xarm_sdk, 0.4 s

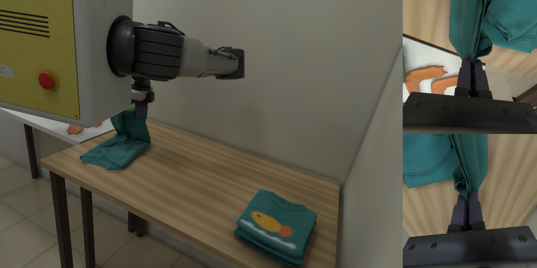R 399 -21 162, 8 0 -100, 100 -2 8, 4. L 401 112 161, 6 0 -100, -100 2 -6, 4. Base. Camera -511 -475 533, 90 20 -40, 27 -96 12
right.set_servo_cartesian([399.0, -21.3, 161.6, 175.4, 0.0, 88.8])
right.set_gripper_position(36)
left.set_servo_cartesian([401.0, 111.6, 160.5, -176.5, 0.1, -91.1])
left.set_gripper_position(36)
base.move(0.0, 0.0, 0.0)

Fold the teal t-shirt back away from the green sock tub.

right.set_servo_cartesian([359.4, -19.7, 132.2, 173.8, 0.1, 88.8])
right.set_gripper_position(50)
left.set_servo_cartesian([361.7, 112.5, 131.4, -174.4, 0.1, -91.0])
left.set_gripper_position(0)
